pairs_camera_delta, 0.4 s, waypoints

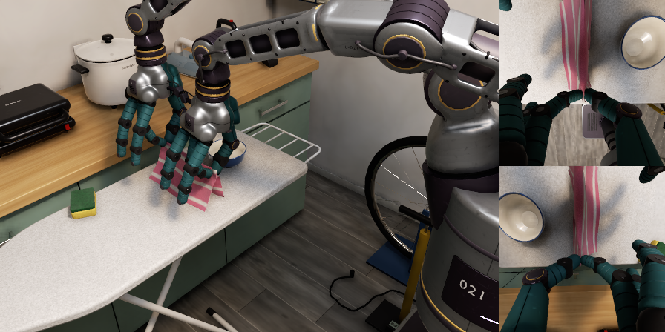R -252 -83 1390, 5 86 50, -71 38 -59, 0, tips 0 -17 230, 37 125 232, 0 9 232, -37 125 232. L -105 10 1275, -7 78 62, 72 -39 57, 0, tips 0 18 230, 37 -124 232, 0 -9 230, -37 -124 232. Camera 1709, -2 -83 -56

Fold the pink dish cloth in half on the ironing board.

R: position x=+29 y=-33 z=+13 rotation rx=+0.5 ry=-0.1 rz=+0.8 thumb thumb_x=+0 thumb_y=+21 thumb_z=-9 index index_x=+0 index_y=+1 index_z=+0 middle middle_x=+0 middle_y=-32 middle_z=-17 ring ring_x=+0 ring_y=+0 ring_z=+0 | L: position x=+29 y=-36 z=+11 rotation rx=-0.7 ry=-0.3 rz=+0.3 thumb thumb_x=+0 thumb_y=-21 thumb_z=-10 index index_x=+0 index_y=+0 index_z=+0 middle middle_x=+0 middle_y=+28 middle_z=-14 ring ring_x=+0 ring_y=+1 ring_z=+0
